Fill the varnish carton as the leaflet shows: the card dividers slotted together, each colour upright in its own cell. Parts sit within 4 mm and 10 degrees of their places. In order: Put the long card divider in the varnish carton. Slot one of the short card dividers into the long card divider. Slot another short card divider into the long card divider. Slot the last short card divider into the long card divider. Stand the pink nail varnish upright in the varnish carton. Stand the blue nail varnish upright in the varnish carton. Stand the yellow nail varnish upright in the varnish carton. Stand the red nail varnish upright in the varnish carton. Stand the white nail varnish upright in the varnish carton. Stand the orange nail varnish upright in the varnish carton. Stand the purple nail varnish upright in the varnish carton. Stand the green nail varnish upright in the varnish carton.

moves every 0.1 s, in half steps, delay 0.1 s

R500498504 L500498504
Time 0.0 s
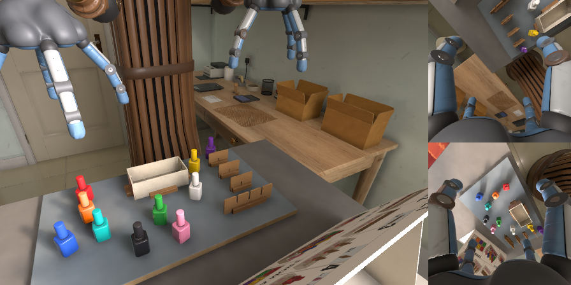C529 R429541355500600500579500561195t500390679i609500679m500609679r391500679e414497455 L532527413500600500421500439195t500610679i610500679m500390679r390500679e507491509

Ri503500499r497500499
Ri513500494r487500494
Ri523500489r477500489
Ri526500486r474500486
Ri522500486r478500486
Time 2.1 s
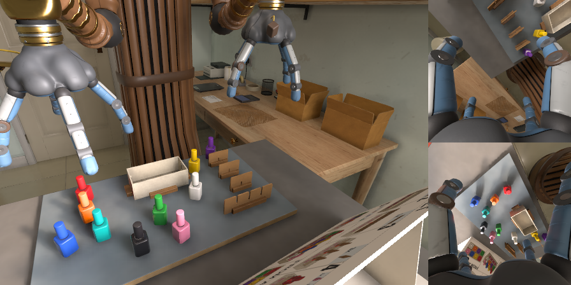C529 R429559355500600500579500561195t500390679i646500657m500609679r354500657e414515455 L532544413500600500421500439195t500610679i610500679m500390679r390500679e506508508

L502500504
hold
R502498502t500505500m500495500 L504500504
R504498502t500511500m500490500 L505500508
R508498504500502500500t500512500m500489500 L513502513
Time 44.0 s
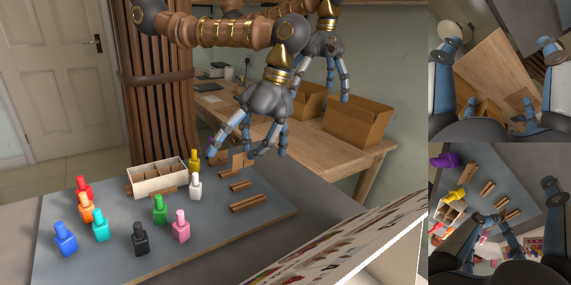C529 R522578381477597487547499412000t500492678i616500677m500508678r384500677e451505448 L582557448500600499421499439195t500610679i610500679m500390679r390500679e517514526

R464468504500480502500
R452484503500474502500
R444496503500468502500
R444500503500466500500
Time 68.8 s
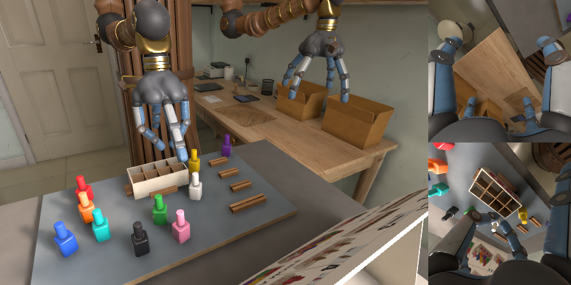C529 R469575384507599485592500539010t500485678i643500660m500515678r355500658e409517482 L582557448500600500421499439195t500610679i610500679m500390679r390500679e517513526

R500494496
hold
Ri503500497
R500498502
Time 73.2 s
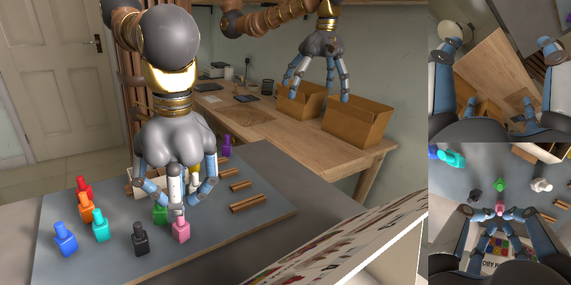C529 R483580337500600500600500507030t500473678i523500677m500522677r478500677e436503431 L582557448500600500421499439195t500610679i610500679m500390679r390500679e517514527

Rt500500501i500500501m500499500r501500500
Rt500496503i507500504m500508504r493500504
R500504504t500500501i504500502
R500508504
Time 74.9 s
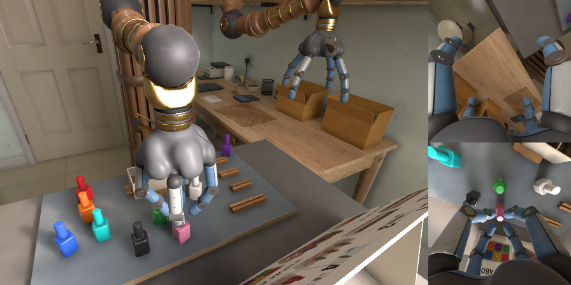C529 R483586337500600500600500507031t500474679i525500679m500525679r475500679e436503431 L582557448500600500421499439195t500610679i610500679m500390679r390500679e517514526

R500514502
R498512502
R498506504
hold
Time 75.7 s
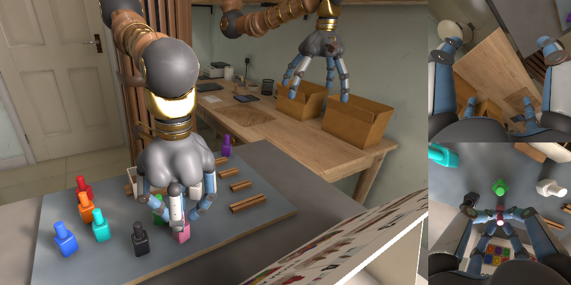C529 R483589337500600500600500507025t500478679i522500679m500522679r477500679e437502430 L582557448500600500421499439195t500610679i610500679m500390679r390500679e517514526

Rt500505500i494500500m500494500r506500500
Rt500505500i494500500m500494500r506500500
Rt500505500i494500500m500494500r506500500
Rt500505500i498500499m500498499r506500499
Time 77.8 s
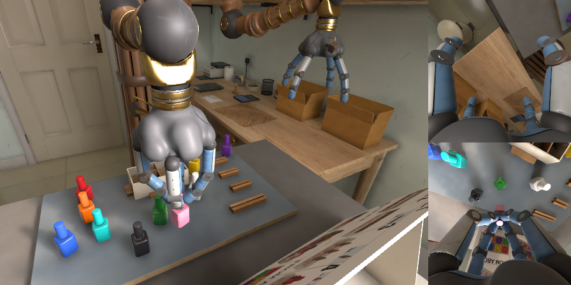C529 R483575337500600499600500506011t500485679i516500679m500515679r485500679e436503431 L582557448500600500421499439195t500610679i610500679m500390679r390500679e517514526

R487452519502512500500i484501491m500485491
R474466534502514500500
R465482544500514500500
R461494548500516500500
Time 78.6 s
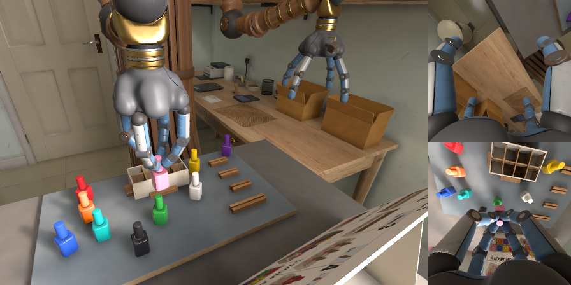C529 R470566352500600499599500485011t500485679i515500679m500515679r485500679e428511446 L582557448500600500421499439195t500610679i610500679m500390679r390500679e517514526

R459500550500514502500
R461498550500514500500
R459500550502512500500
R457502547502510500500
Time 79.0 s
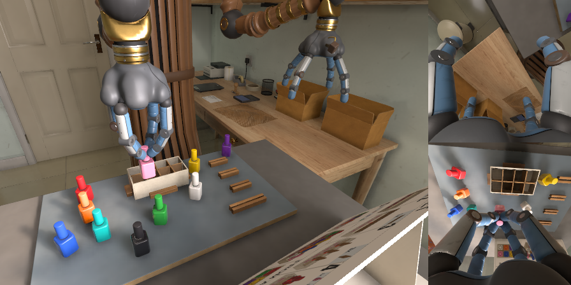C529 R461566362500600499597500474011t500485679i515500679m500515679r485500679e422514457 L582557448500600500421499439195t500610679i610500679m500390679r390500679e517514526

R459508544
R466514538500504500500
R478524525
R489532511
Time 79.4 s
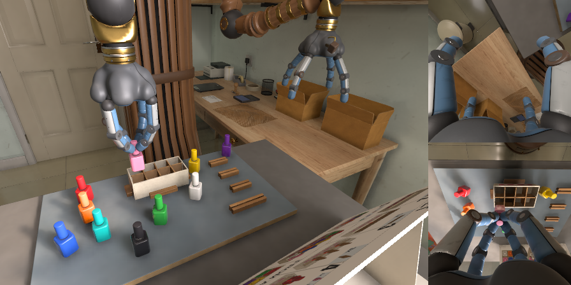C529 R453569371500600499595500470011t500485679i515500679m500515679r485500679e416517467 L582557448500600500421499439195t500610679i610500679m500390679r390500679e517513526

R496528504502500502500
R500518502
R502506502
R500500504
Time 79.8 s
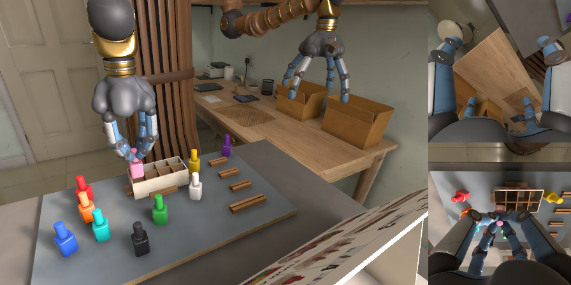C529 R452575371499600500595501470011t500485679i515500679m500515679r485500679e415517468 L582557448500600500421499439195t500610679i610500679m500390679r390500679e517513526

hold
hold
hold
hold
hold
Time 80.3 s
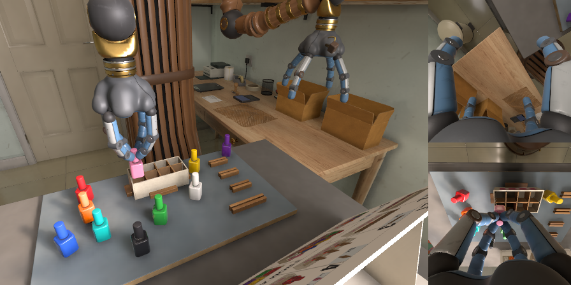C529 R452575371499600500595501470011t500485679i515500679m500515679r485500679e415517468 L582557448500600500421499439195t500610679i610500679m500390679r390500679e517513526

R500500502
R500502502
R500504502
R500506502
R500506502t500510494m500486492r514499492
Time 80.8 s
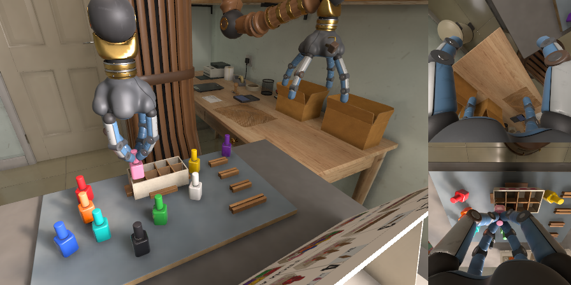C529 R452575371499600500595501470011t500485679i515500679m500515679r485500679e415517468 L582557448500600500421499439195t500610679i610500679m500390679r390500679e517513526

R500504502
R500504504
R500506504
R500506504
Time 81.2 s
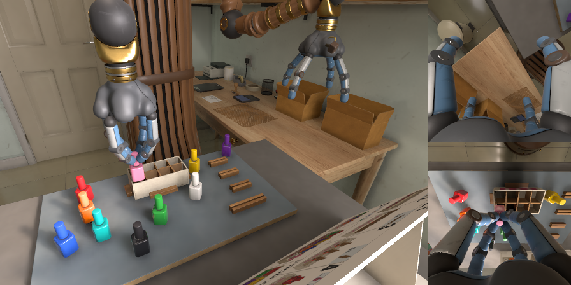C529 R452577371499600500595501470011t500485678i515500679m500515679r485500679e415517469 L582557448500600500421499439195t500610679i610500679m500390679r390500679e517513526

R500506502
R500508502
R500510502
R500510502
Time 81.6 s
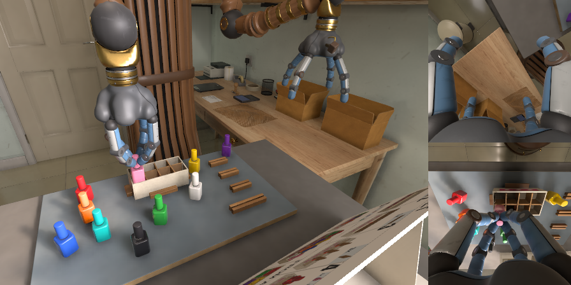C529 R452579372499600500595501470011t500485678i515500679m500515679r485500679e415517469 L582557448500600500421499439195t500610679i610500679m500390679r390500679e517513526

R498508502
R498508502
R500510502
R500510502
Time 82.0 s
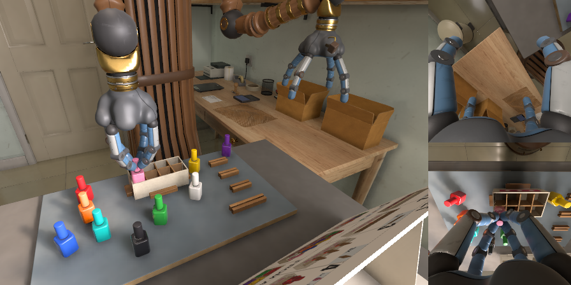C529 R452582371499600500595501470011t500485678i515500679m500515679r485500679e415517469 L582557448500600500421499439195t500610679i610500679m500390679r390500679e517513526

R500508502
R498508502
R498508502
R498508502
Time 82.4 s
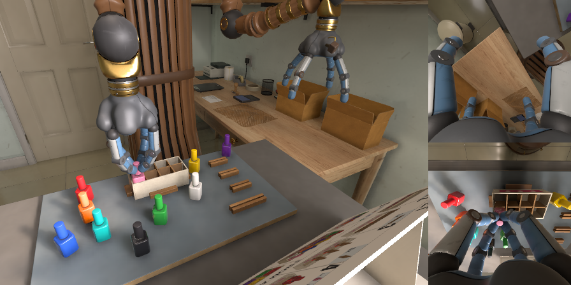C529 R452584371499600500595501470011t500485678i515500679m500515679r485500679e415517469 L582557448500600500421499439195t500610679i610500679m500390679r390500679e517513526

R500508502
R500508502
R500508502
R500508502
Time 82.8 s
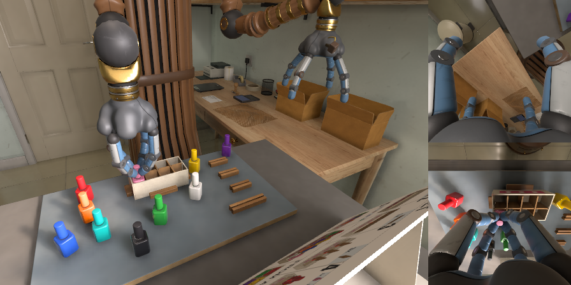C529 R452587371499600500595501470011t500485678i515500679m500515679r485500679e415517469 L582557448500600500421499439195t500610679i610500679m500390679r390500679e517513526

R500506502
R498504502
R498502502
hold
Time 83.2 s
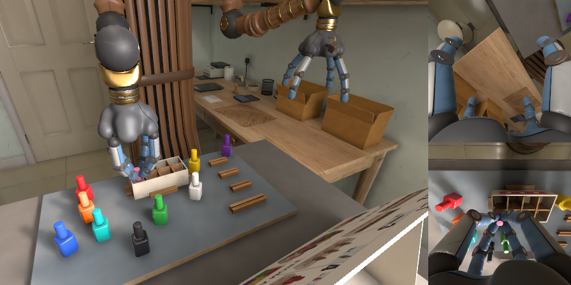C529 R452588371499600500595501470011t500485678i515500679m500515679r485500679e415517469 L582557448500600500421499439195t500610679i610500679m500390679r390500679e517513526

hold
Rt500507496i488501493m500489494r510500494
Rt500502499i496500498m500496498r504500498
Rt500499500i501500500m500501500r499500500
Rt500499500i501500500m500501500r499500500
Rt500498500i502500500m500502500r498500500
R500500502t500498500i502500500m500502500r498500500
Rt500496500i505500500m500505500r495500500
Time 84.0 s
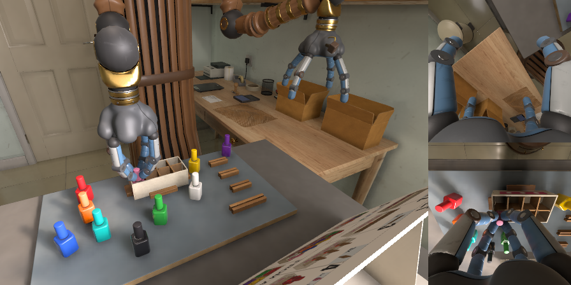C529 R452588371499600500595501470015t500483679i517500679m500517679r483500679e415517469 L582557448500600500421499439195t500610679i610500679m500390679r390500679e517513526

hold
hold
Rt500499500i501500500m500501500
hold
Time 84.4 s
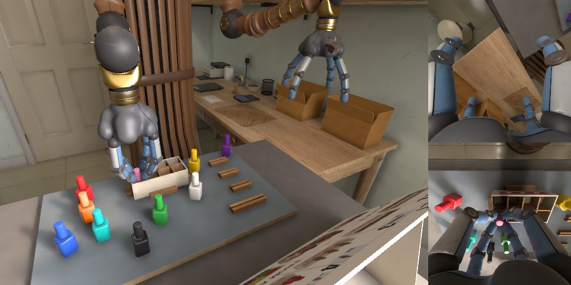C529 R452589371499600500595501470023t500479679i522500679m500522679r478500679e415517469 L582557448500600500421499439195t500610679i610500679m500390679r390500679e517513526

hold
R500492502
R500486502
R500482504
R500478504t500497500i502500500m500502500r498500500
R500476502t500496500i503500500m500503500r497500500
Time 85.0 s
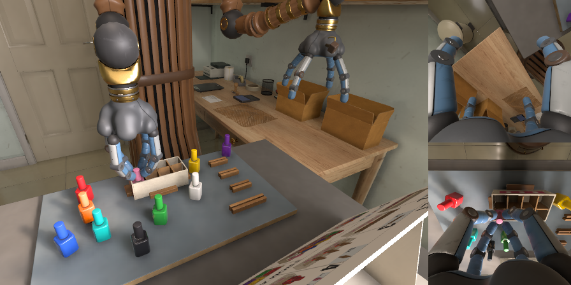C529 R452586371499600500595501470023t500479679i522500679m500522679r478500679e415517469 L582557448500600500421499439195t500610679i610500679m500390679r390500679e517513526

R498476500r497500500
R495472492500496500500
R487468481500494500500m500501500
R480478465500490500500
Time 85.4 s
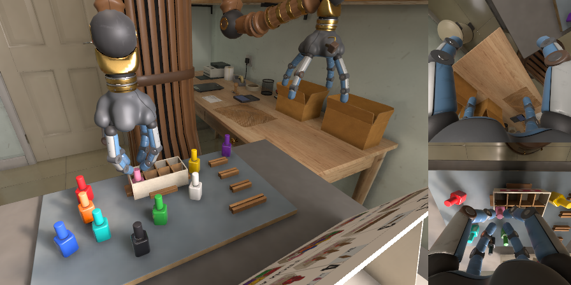C529 R451581371499600500596501471030t500475679i525500679m500524679r475500679e415517468 L582557448500600500421499439195t500610679i610500679m500390679r390500679e517513526

R473490454500486500500
R469498450500484500500
R469498448500484500500
R469498448500482500500
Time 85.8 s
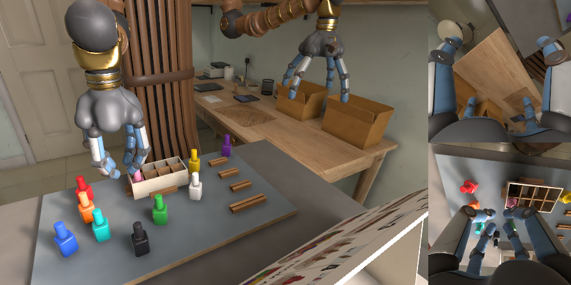C529 R446578361500600500598500481030t500475679i525500679m500525679r475500679e417516461 L582557448500600499421499439195t500610679i610500679m500390679r390500679e517513526

R469496450498480500500
R469496450498480500500
R469498450498480500500
R471498448498482502500
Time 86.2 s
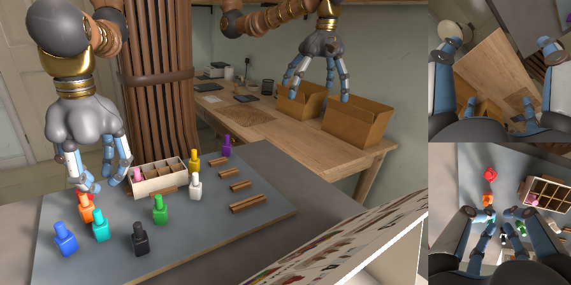C529 R439578349500600500600500495030t500475679i525500679m500525679r475500679e419513451 L582557448500600500421499439195t500610679i610500679m500390679r390500679e517513526

R471498448498484502500
R471496450498484500500
R471496452498486500500
R473502454498490502500
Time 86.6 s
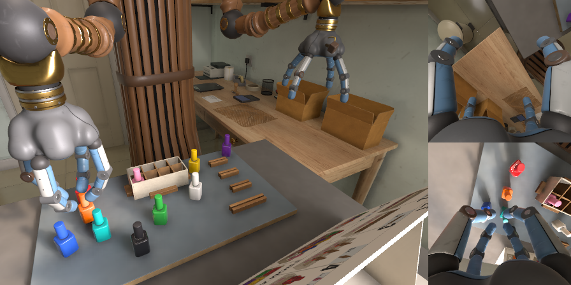C529 R433579337500600500600500509030t500475679i525500679m500525679r475500679e420510441 L582557448500600500421499439195t500610679i610500679m500390679r390500679e517514526

R476508462500492502500
R487510479
R496510494
R502508504498500500500
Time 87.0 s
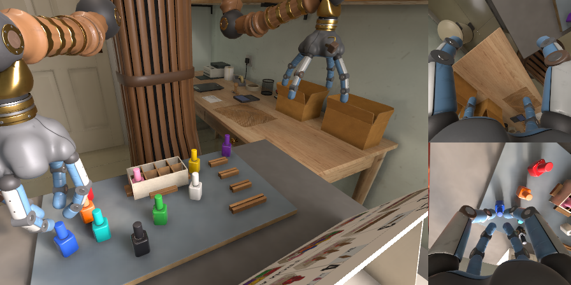C529 R428580328500600501599500515030t500475679i525500679m500525679r475500679e420506432 L581557448500600500421500439195t500610679i610500679m500390679r390500679e517514526

R502500504
hold
hold
hold
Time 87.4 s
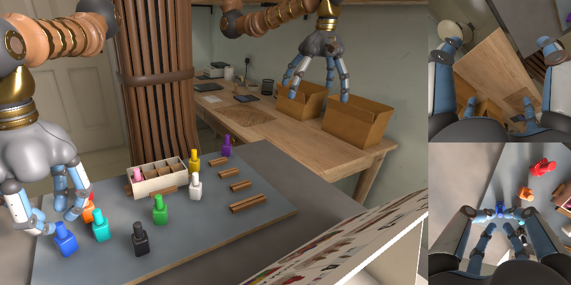C529 R428582328500600500599500515030t500475679i525500679m500525679r475500679e420507433 L582557448500600500421499439195t500610679i610500679m500390679r390500679e517514526

R500504502
R500510504
R500514504500498500500
R500516504500496500500
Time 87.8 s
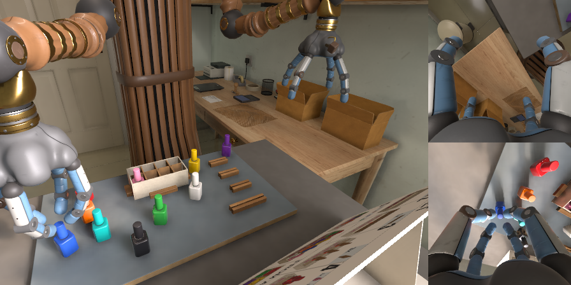C529 R428584328500600500599500516030t500475679i525500679m500525679r475500679e420507432 L581557448500600500421500439195t500610679i610500679m500390679r390500679e517514526

R500516502
R500518502498498500500
R500514502
R500510502
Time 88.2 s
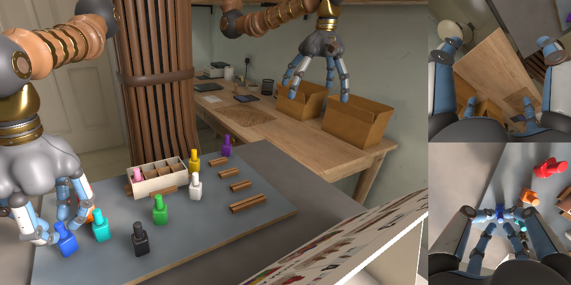C529 R428588328500600500598500518030t500475679i525500679m500525679r475500679e420506432 L581557448500600500421500439195t500610679i610500679m500390679r390500679e517514526

R500504504500498500500
hold
hold
Rt500503500i496500500m500497500r503500500
Rt500505500i494500500m500494500r505500500
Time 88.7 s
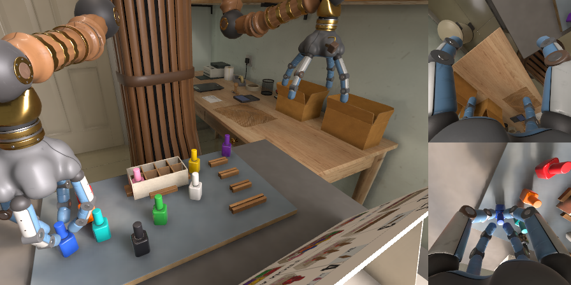C529 R428589328500600500598500519030t500475679i525500679m500525679r475500679e420506432 L581557448500600500421500439195t500610679i610500679m500390679r390500679e517514526

Ri494500499r505500500
Rt500505500i493500499m500494499r506500499
Rt500505500i494500499m500494499r506500499
Rt500505500i495500500m500494500r505500500
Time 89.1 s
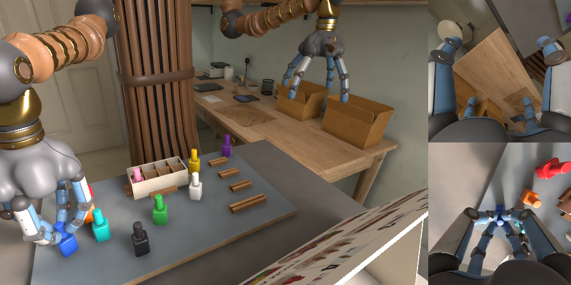C529 R428589328500600500598500519018t500481679i518500679m500518679r481500679e420506432 L581557448500600500421500439195t500610679i610500679m500390679r390500679e517514526

Rt500505500i495500500m500495500r505500500
Rt500501499i498500499m500498499r501500499
Rt500504497i492500495m500493495r507500496
Rt500508495i487500492m500487492r512500493
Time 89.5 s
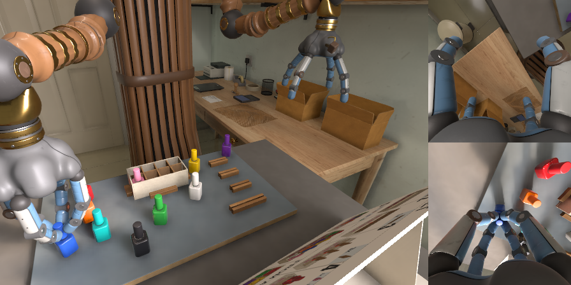C529 R428589328500600500598500519013t500483679i516500680m500516680r483500679e420506432 L582557448500600500421499439195t500610679i610500679m500390679r390500679e517513526

Rt500510494i484501491m500485491r515500491
Ri485501492m500486492
R502496502t500509495
Rr513500492
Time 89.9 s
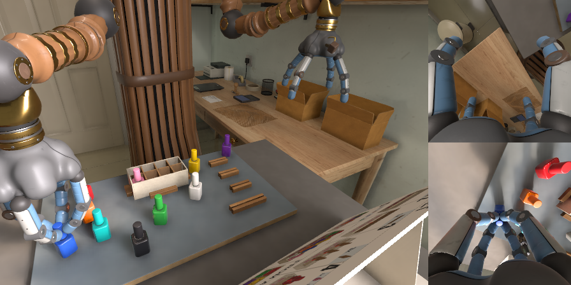C529 R428589328500600500598500519011t500485678i515500679m500515678r484500678e420506432 L581557448500600500421500439195t500610679i610500679m500390679r390500679e517514526

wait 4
R500496504
hold
hold
hold
R502492504
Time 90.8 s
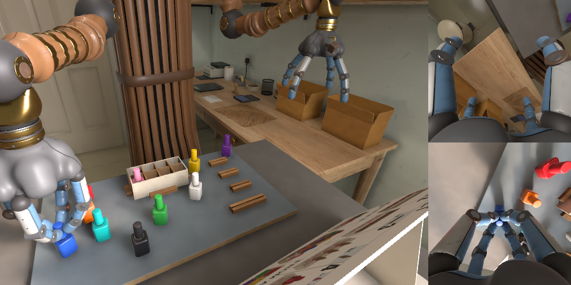C529 R428589328500600500598500519011t500485678i515500679m500515678r484500678e420506432 L581557448500600500421500439195t500610679i610500679m500390679r390500679e517514526

R502484504
R500474504
R500464504
R502452504
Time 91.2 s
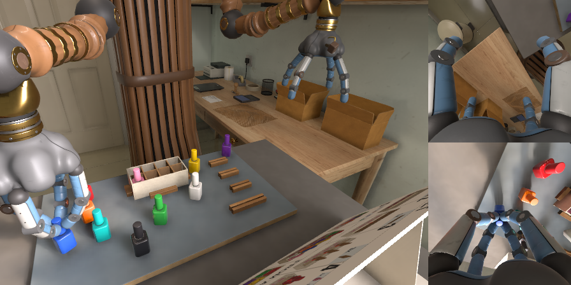C529 R428585328500600500598500519011t500485678i515500679m500515678r484500678e420507433 L582557448500600500421500439195t500610679i610500679m500390679r390500679e517514526

R504442504
R502436504500504500500
R502436506500508500500
R509446519502510500500
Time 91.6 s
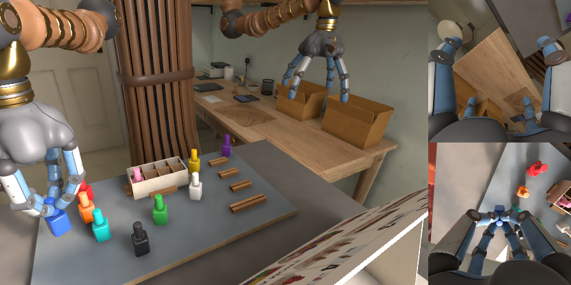C529 R428573329500600499599500517011t500485678i515500679m500515678r484500678e420507434 L582557448500600500421500439195t500610679i610500679m500390679r390500679e517514526

R518460531502514500500
R527480542500516500500
R533494548500516500500
R535500552502514500500
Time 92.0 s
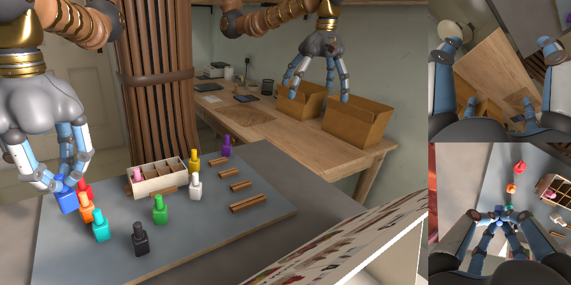C529 R433566336500600499600500506011t500485678i515500679m500515678r484500678e421509438 L581557448500600500421500439195t500610679i610500679m500390679r390500679e517514526

R535498552502516500500
R535498552500516500500
R533500552500516500500t500508496i485500491r513500493
R533500550502518498500
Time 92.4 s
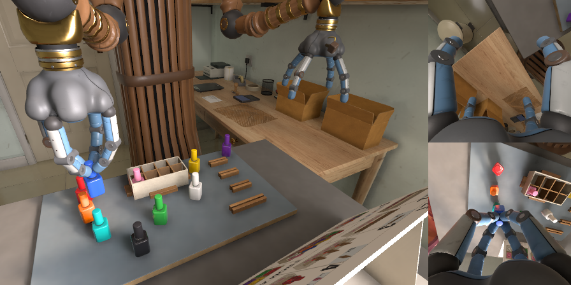C529 R440566347499600499600501494011t500485678i515500679m500515678r484500678e421512448 L582557448500600500421500439195t500610679i610500679m500390679r390500679e517513526

R533498550502518498500
R535498550500516500500
R537500552500514500500
R535500552502514500500
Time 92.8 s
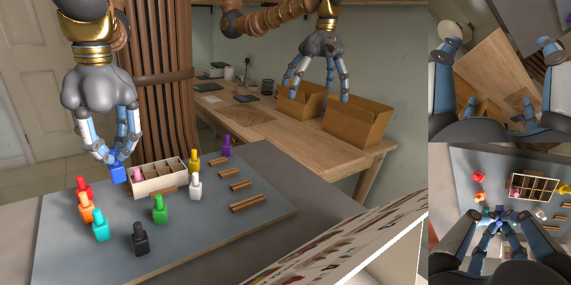C529 R448566357499600499598501480011t500484678i514500679m500515678r484500678e420514456 L582557448500600500421500439195t500610679i610500679m500390679r390500679e517513526

R535498552502512498500
R533498552500510498500
R531502552500508500500
R529508548500506500500
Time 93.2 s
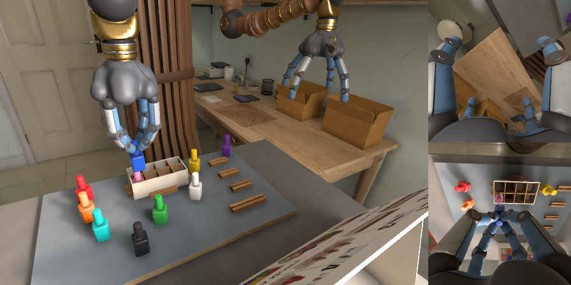C529 R456566369500600499596500472011t500484678i514500679m500515678r484500678e418516464 L582557448500600500421499439195t500610679i610500679m500390679r390500679e517513526

R523516542
R512526525
R505532510
R502524504
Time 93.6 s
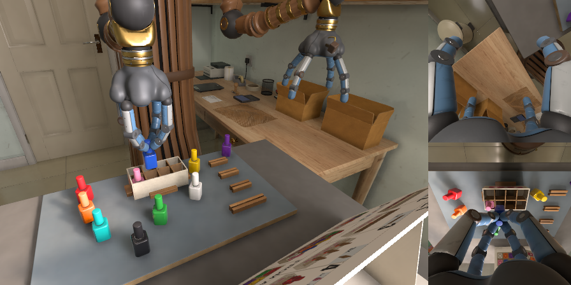C529 R460571376499600499595500470011t500484678i514500679m500515678r484500678e416517469 L582557448500600500421499439195t500610679i610500679m500390679r390500679e517513526

R500514502
hold
R498500502
hold
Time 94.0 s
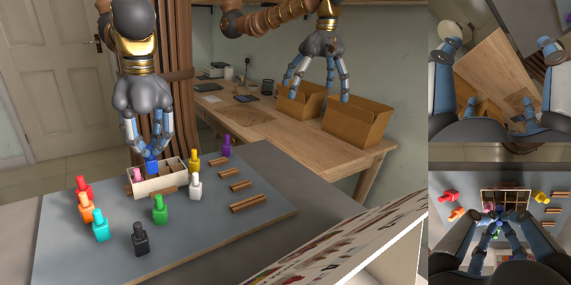C529 R460574376500600499595500470011t500484678i514500679m500515678r484500678e416517470 L582557448500600500421499439195t500610679i610500679m500390679r390500679e517513526

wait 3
R498500504
R498502504
R500504504
R500504504
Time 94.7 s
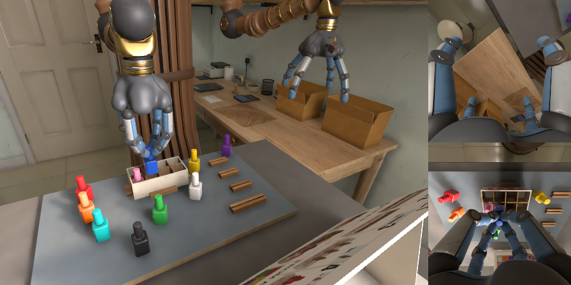C529 R460575376500600499595500470011t500484678i514500679m500515678r484500678e415517470 L582557448500600500421499439195t500610679i610500679m500390679r390500679e517513526

R498506504
R498506502
R498506502
R500506502
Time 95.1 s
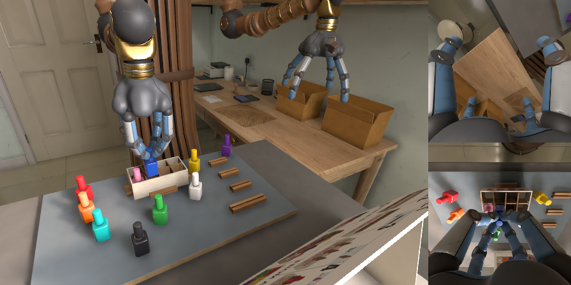C529 R460576376500600499595500470011t500484678i514500679m500515678r484500678e415517470 L582557448500600500421499439195t500610679i610500679m500390679r390500679e517513526

R500506502
R500506502
R500508502
R500508502
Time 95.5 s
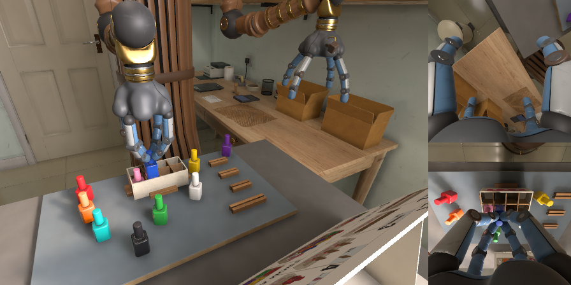C529 R460578376500600499595500470011t500484678i514500679m500515678r484500678e415517470 L582557448500600500421499439195t500610679i610500679m500390679r390500679e517513526

R500508502
R500510502
R500510502
R500510502
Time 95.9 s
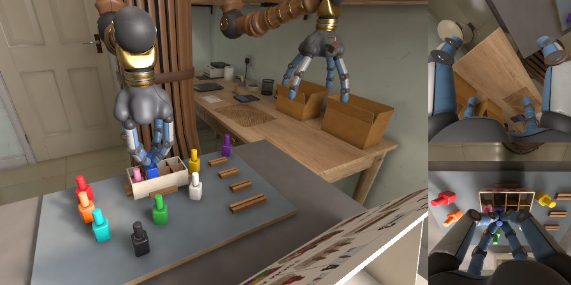C529 R460581376500600499595500470011t500484678i514500679m500515678r484500678e415517470 L582557448500600500421499439195t500610679i610500679m500390679r390500679e517513526

R500508502
R500508504
R500508504
R500510502
